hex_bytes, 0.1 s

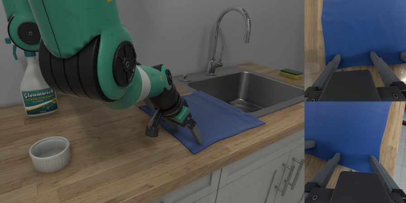R 107 357 546, 41 82 40, 70 0 -72, 80. L 20 357 691, 42 87 25, 50 0 -86, 80. Base. Camera 1284, 1 42 91, 100 -1 0

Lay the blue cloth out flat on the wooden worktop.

7DB7F37E68008008000007DA7FC7EA800800800000800800800
